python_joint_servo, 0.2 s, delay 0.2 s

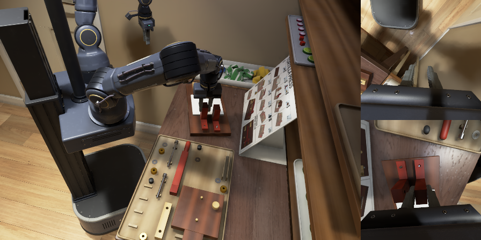R joints 37 42 47 107 -60 61 -28, 446 -237 867, 0 0 -100, -94 35 0, 25. L joints 0 11 -12 119 -23 48 3, 360 299 936, 0 -1 -100, 0 100 -1, 30. Torso joints 504. Base. Camera 1 -945 1601, 30 65 -70, 92 -39 3
right.servo_j([0.653, 0.733, 0.812, 1.868, -1.051, 1.057, -0.487])
right.gripper.move(0.025)
left.servo_j([0.000, 0.196, -0.210, 2.073, -0.401, 0.845, 0.058])
left.gripper.move(0.030)
torso.move(0.504)
base.move(0.000, 0.000, 0.000)

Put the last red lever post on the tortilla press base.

right.servo_j([0.653, 0.737, 0.811, 1.868, -1.052, 1.050, -0.485])
right.gripper.move(0.000)
left.servo_j([0.000, 0.195, -0.210, 2.073, -0.400, 0.846, 0.057])
